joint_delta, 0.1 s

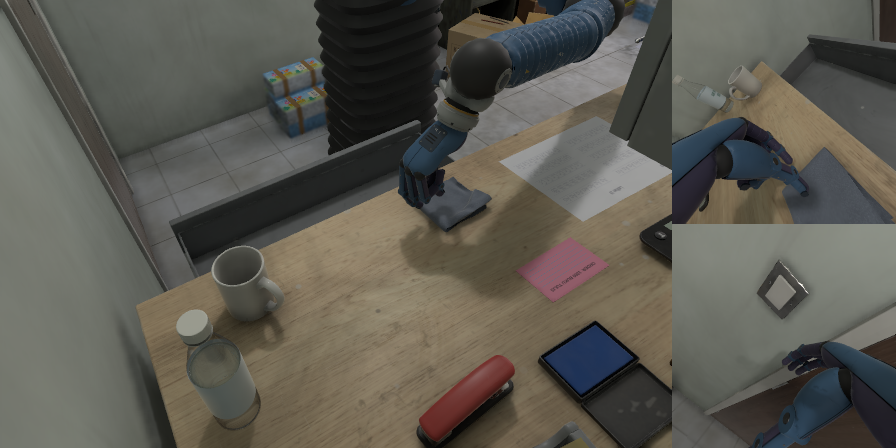R joints 101 16 -87 80 -115 82 -114, 845 88 515, 0 0 -100, 100 0 0, 116, tips 15 -27 139, 23 111 142, 6 111 142, -11 112 137. L joints -28 60 43 95 72 -74 -15, 443 859 204, -15 0 -99, -99 0 15, 15, tips 16 -19 145, 15 -64 143, 6 -34 80, -9 -32 70. Torso joints 456. Camera 850 1355 777, -29 -65 -71, -87 48 -9

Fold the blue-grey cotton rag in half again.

R500502500502500500501500 L504504493497501501501501t499500499i500500500m500500501r500500499
